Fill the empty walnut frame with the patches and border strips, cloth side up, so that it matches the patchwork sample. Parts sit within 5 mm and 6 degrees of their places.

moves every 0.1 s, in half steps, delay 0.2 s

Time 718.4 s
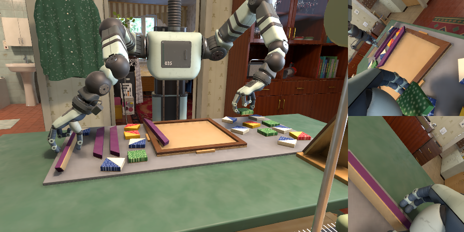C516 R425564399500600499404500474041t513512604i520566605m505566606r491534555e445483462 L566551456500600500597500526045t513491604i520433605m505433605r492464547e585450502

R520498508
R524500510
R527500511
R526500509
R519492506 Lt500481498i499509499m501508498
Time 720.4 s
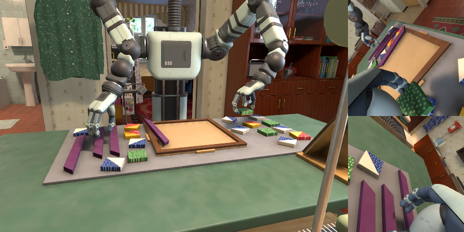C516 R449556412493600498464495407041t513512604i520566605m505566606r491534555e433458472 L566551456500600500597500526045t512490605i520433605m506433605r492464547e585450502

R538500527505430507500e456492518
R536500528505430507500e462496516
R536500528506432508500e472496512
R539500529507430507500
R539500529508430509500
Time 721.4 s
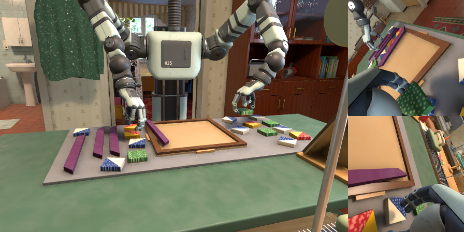C516 R469556427483598495578510438041t513512604i520566605m505566606r491534555e424455477 L566551456500600500597500526045t512490605i520433605m505433605r492464547e585450502

R539502529511432509500
R540500531511432509500
R539500529513432508500
R539502529514432510500
R535502527511442509500e551512487
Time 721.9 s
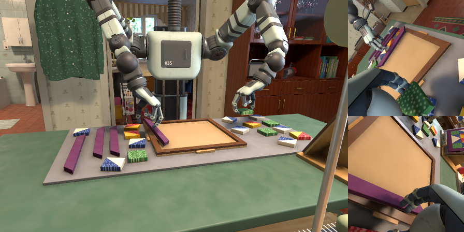C516 R479556434479597493598521497041t513512604i520566605m505566606r491534555e435454474 L566551456500600500597500526045t513491605i520433605m505433605r492464547e585450502

R525500519509460506500e538510491
R513502513505476504500e523508494
Re512504497
hold
hold
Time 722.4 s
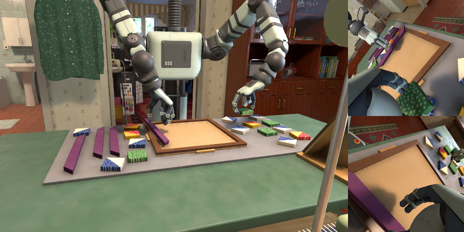C516 R486556438476597492589526537041t513512604i520566605m505566606r491534555e444456472 L566551456500600500597500526045t513491605i520433605m505433605r492464547e585450502

hold
R495510503502502499500t500501500m500499499
R491520504502504499500t500506500i500497500m500496499
R488530503t500502500i500498500m500498500
R489532502t500504500i500498500
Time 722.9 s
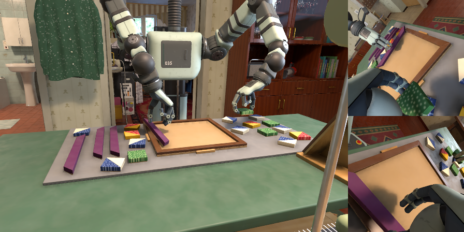C516 R485558439476597493590525536039t513513604i520565605m505565605r491534555e444457472 L566551456500600500597500526045t513491605i520433605m505433605r492464547e585450502

R493526500t499500500
R496516501
Rt500499500
hold
R498502501
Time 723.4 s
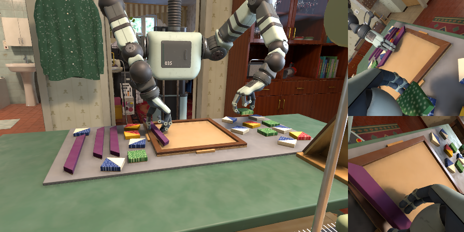C516 R484563439476597493590525536036t512515604i520564605m505564605r491534555e444460470 L566551456500600500597500526045t513491605i520433605m505433605r492464547e585450502

R498502501
Rt500501500i500498500m500498500
Rt500505500i500494500m500494500
Rt500508500i500491500m500491500
Rt500510500i500494500m500495500
Rt500504500i500494500m500494500
Rt500501499i500498499m500498499
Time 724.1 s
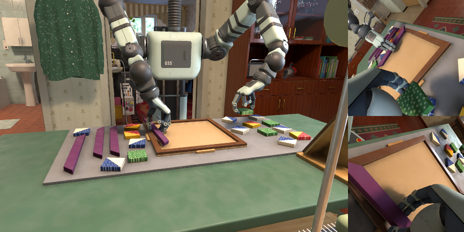C516 R484563438476597493590525536023t513521604i520557606m505557606r491534555e444460470 L566551456500600500597500526045t513491605i520433605m505433605r492464547e585450502

Rt501507498i499495498m500495498r500500499
Rt501514496i499493498m500493497r500500498
R499498503t502517495i499492498m500493497
R499480503m500492497r500500498
R500464500501500497500i499491498r500500498
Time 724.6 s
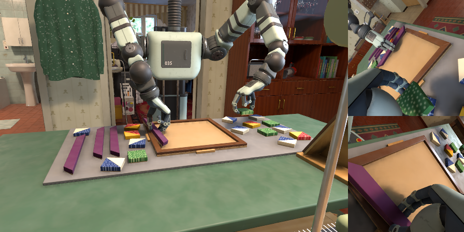C516 R484563438476597493590525536020t513522604i520555605m505555605r491534553e444460470 L566551456500600500597500526045t513491605i520433605m505433605r492464547e585450502

R506472491503506486500r500500498
R513490479505512475500r500500498
R514500471507514468500
R511502473507514468500r500501498 Lt500481497i500509499
R506502484505510479500
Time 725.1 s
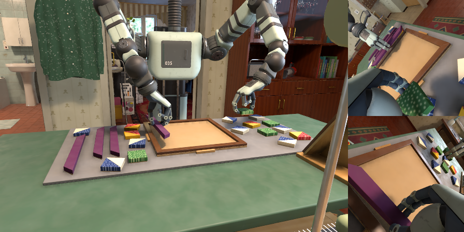C516 R487558435491600498595509530020t513522604i520555606m505555605r491534550e436463470 L566551456500600500597500526045t513491605i520433605m505433605r492464547e585450502

hold
R502498503499500498500r500501498
R501500504
R499502503
R499512506499498498500
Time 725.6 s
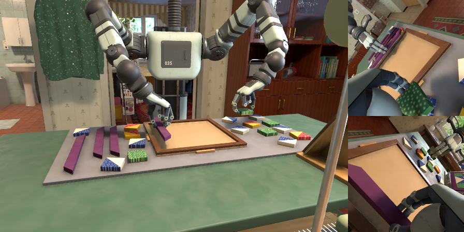C516 R488558433500600500597500526020t513522604i520555606m505555605r491536548e432466469 L566551456500600500597500526045t512491605i520433605m506433605r492464547e585450502

R500520507499498496500 Lt502482498
R500524507
R498520504
R495514506
R490508510
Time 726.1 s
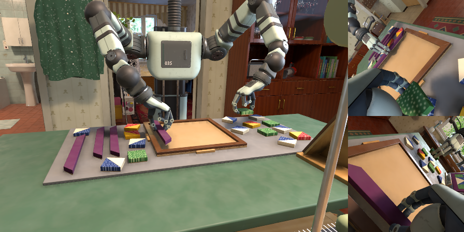C516 R488562433502600500596498527020t513522604i520555606m505555605r491536547e432469468 L566551456500600500597500526045t512491605i520433605m506433605r492464547e585450502

R488504508
R492502506501500502500
R497504502504500502500
R498506501507502503500
hold
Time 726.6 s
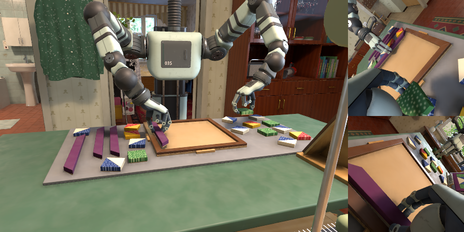C516 R487563434501600501596498527020t513522604i520555606m505555605r491536547e431469468 L566551456500600500597500526045t513491605i520433605m506433605r492464547e585450502

hold
hold
R499502503t501508498i499495499m500496499
Rt501500500i500499500m500499500
Rt500499500i500501500m500501500
hold
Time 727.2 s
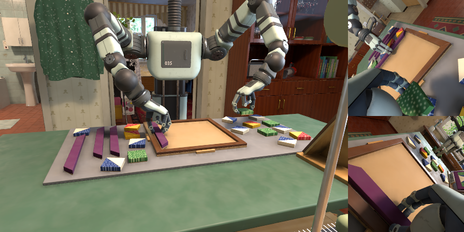C516 R487564434501600503597499526021t513521604i520555606m505555605r491536547e431470467 L566551456500600500597500526045t513491605i520433605m506433605r492464547e585450502

Rt500500499i500501500m500501500
Rt500499500i500501500m500501500
Rt500495500i500506500m500505500
Ri500507500m500506500r500499504 Lt502481498
Ri500505500r500498505
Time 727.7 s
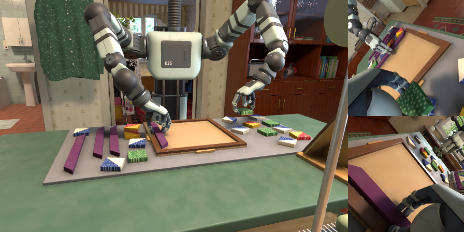C516 R486564434501600503597499526026t513519604i520558606m505558605r491536547e431470467 L566551456500600500597500526045t513491605i520433605m506433605r492464547e585450502

Rt500499501r500498506
R499498503r500499504
R499494503r500500503
R499488503
R499480503
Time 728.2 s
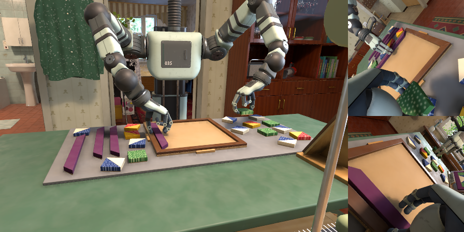C516 R486563435501600503597499526035t513516605i520563606m505563605r491534554e431470468 L566551456500600500597500526045t513491605i520433605m506433605r492464547e585450502

R496478501500506500500
R489484495498516501500
R478490489498532501500
R466496482498550501500
R458498478496562501500
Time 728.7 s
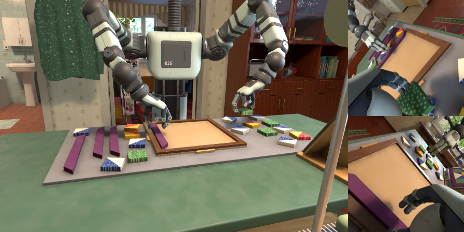C516 R484559433500600502599499514034t513516605i520563606m505563605r491534555e428466470 L566551456500600500597500526045t513491605i520433605m506433605r492464547e585450502

R458498478496566501500
R458498478498568501500e459494521
R457500476500568500500e462498519
R457502476500568500500
R457502476500566500500
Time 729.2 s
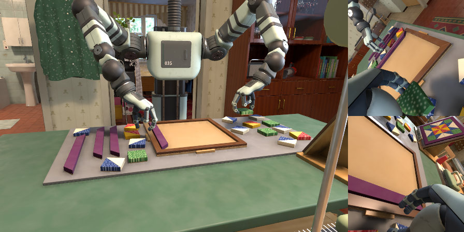C516 R474558427500600500590500456034t513516605i520563606m505563605r491534555e416464476 L566551456500600500597500526045t513491605i520433605m506433605r492464547e585450502

R458500478500566500500
R460500477500566500500
R460500477500568500500
R460502477500568500500
R460502477500566500500
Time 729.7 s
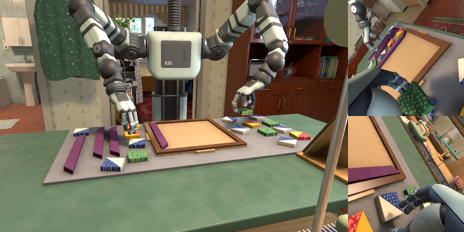C516 R462558420500600500547500412034t513516605i520563606m505563605r491534555e414462478 L566551456500600500597500526045t513491605i520433605m506433605r492464547e585450502

R460502477500566500500
R458502478500568500500
R458500478500568500500
R460500477500568500500e541510479
R460502477500568500500
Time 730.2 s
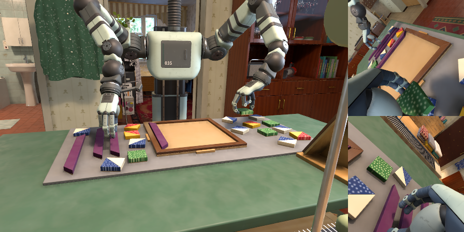C516 R451558413500600500488500401034t513516605i520563606m505563605r491534555e422461474 L566551456500600500597500526045t513491605i520433605m506433605r492464547e585450502

R458502478500566500500
R458502478500566500500
R458502478500568500500
R458502478500568500500
R458502478501568502500
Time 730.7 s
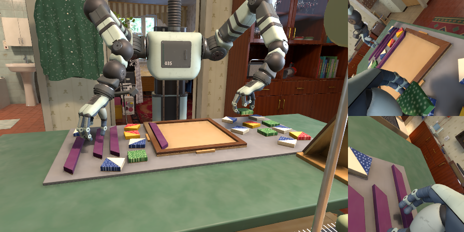C516 R440558406500600500432500426034t513516605i520563606m505563605r491534555e433466469 L566551456500600500597500526045t513491605i520433605m506433605r492464547e585450502

R457504479501566502500
R463504482500558500500
R474502486500542500500
R486502493500524500500
hold
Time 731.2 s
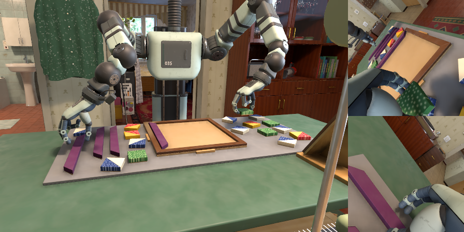C516 R431558400500600500404500472034t513516605i520563606m505563605r491534555e445479463 L566551456500600500597500526045t513491605i520433605m506433605r492464547e585450502

R498500504
hold
hold
R497512502t500499500i500501500m500501500
R497524502498500501500
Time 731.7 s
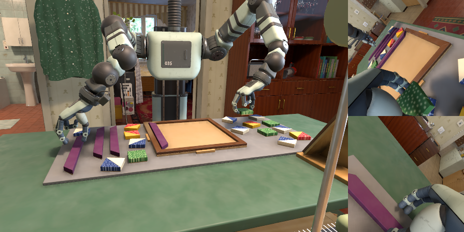C516 R430558400500600500403500476034t513516605i520563606m505563605r491534555e447481463 L566551456500600500597500526045t513491605i520433605m506433605r492464547e585450502

R498532504
R498532504
R498526504
R499516503
hold
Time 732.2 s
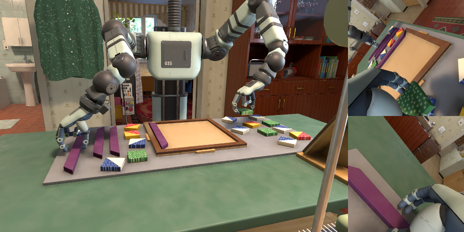C516 R430565400500600500403500476036t513515605i520564606m505564605r491534555e447485462 L566551456500600500597500526045t513491605i520433605m506433605r492464547e585450502

hold
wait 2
Rt500503500i500496500m500498500
Rt500507500i500493500m500494500
Ri500493500m500491500
Rt500506500i500493500m500495500
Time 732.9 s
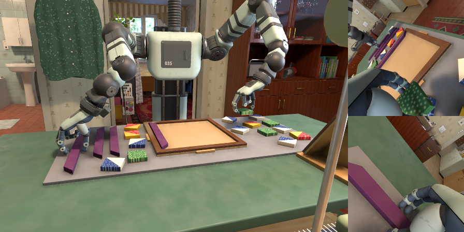C516 R430566400500600500403500476033t513516605i520562606m505563605r491534555e447486462 L566551456500600500597500526045t513491605i520433605m506433605r492464547e585450502

Rt500506500i500494500m500494500
Rt500504499i500497499m500498499 Lt500481497i499510499m500508499
Rt501510497i499494498m500495498r500500499
Rt501517495i498492497m500493497r500500497
R499498503t502518494i498491497m500492497
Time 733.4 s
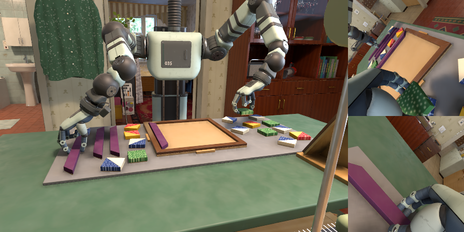C516 R430566400500600500403500476022t513521605i520555606m505556606r491534555e447486462 L566551456500600500597500526045t513490605i520433605m506433605r492464547e585450502

R499480503t502519494i499490497m499491497
R502464506500498500500r500500498
R514466517500490500500t502518495r500500498
R530476530500482500500r500500498 Lt502482497m499509498
R555486549500468500500i498490497r500501498
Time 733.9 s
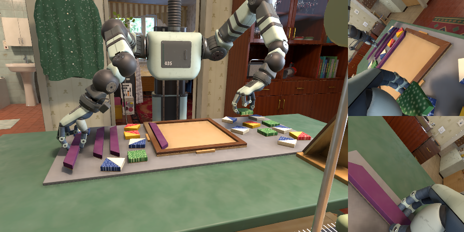C516 R430561400500600500403500474020t513523604i521555606m505555605r491534552e445480463 L566551456500600500597500526045t512490605i520433605m506432606r492464547e585450502

R577490566500456500500
R589494577502450499500r500501498
R594498581502446499500
R598500583500444500500
R598502583500444500500r500501499
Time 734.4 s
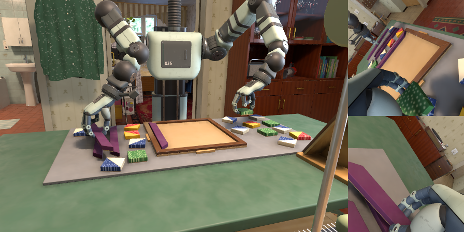C516 R448558415500600500418500442020t513523605i520555606m505555605r491535549e441465468 L566551456500600500597500526045t512490605i520433605m505433605r492464547e585450502

R596502584502446499500
R595502583502446499500
R595500583502444499500
R595500583500444500500e543488507
R595502583499446498500
